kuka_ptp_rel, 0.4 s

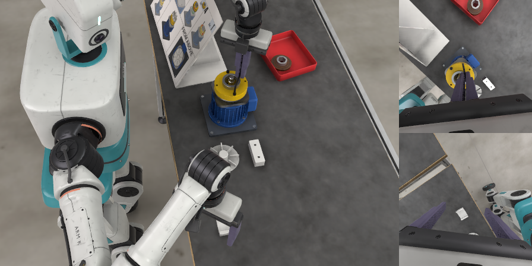R joints 105 82 -78 124 -72 111 -11, 320 -360 229, 0 0 -100, -83 55 0, 116. L joints 111 29 -100 93 -72 90 -54, 468 120 194, -1 0 -100, 89 -45 -1, 4. Torso joints 388. Base. Camera 256 -760 1212, 6 55 -83, 100 -9 1

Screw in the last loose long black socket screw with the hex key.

R: PTP_REL {A1 0.05, A2 0.02, A3 0.05, A4 -0.04, A5 0.06, A6 0.07, A7 -0.03}
L: PTP_REL {A1 -0.54, A2 -1.60, A3 0.39, A4 -2.82, A5 0.07, A6 0.44, A7 -12.72}
L: GRIP(0.3)
